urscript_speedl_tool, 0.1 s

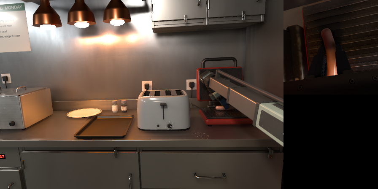R 501 316 1216, 55 84 1, -9 7 -99, 23. Camera 399, -1 18 98, 100 5 0

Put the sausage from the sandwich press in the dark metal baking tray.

speedl(in_tool([0.059, 0.005, -0.118, 0.00, 0.00, 0.00]), a=5)
rq_move(204)
